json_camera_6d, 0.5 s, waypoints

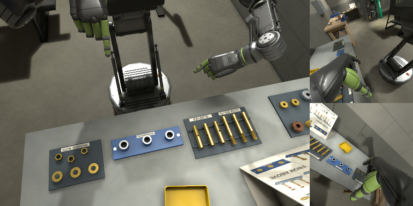R -128 -173 510, -1 47 88, 22 86 -45, 72, tips 15 -12 123, 15 106 124, 6 43 75, -10 40 67, -22 38 61. L 213 -131 757, -8 15 99, 98 -18 11, 72, tips 15 12 123, 15 -106 124, 6 -44 75, -10 -40 66, -21 -39 60. Base. Camera 786, 1 -47 -88
{"right": {"position": [-0.128, -0.173, 0.510], "rotation": [0.976, -0.187, 0.114, 0.219, 0.864, -0.454], "gripper": 0.072, "thumb": [0.015, -0.012, 0.123], "index": [0.015, 0.106, 0.124], "middle": [0.006, 0.043, 0.075], "ring": [-0.010, 0.040, 0.067], "little": [-0.022, 0.038, 0.061]}, "left": {"position": [0.213, -0.131, 0.757], "rotation": [-0.197, -0.972, 0.126, 0.977, -0.184, 0.109], "gripper": 0.072, "thumb": [0.015, 0.012, 0.123], "index": [0.015, -0.106, 0.124], "middle": [0.006, -0.044, 0.075], "ring": [-0.010, -0.040, 0.066], "little": [-0.021, -0.039, 0.060]}, "base": [0.000, 0.000, 0.000]}

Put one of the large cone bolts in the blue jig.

{"right": {"position": [-0.129, -0.175, 0.511], "rotation": [0.976, -0.188, 0.113, 0.219, 0.863, -0.455], "gripper": 0.072, "thumb": [0.015, -0.012, 0.123], "index": [0.016, 0.106, 0.124], "middle": [0.006, 0.043, 0.074], "ring": [-0.010, 0.040, 0.067], "little": [-0.021, 0.039, 0.060]}, "left": {"position": [0.212, -0.133, 0.756], "rotation": [-0.198, -0.972, 0.128, 0.977, -0.184, 0.109], "gripper": 0.072, "thumb": [0.015, 0.012, 0.123], "index": [0.016, -0.106, 0.124], "middle": [0.006, -0.044, 0.075], "ring": [-0.010, -0.040, 0.066], "little": [-0.021, -0.039, 0.060]}, "base": [0.045, 0.008, 0.002]}
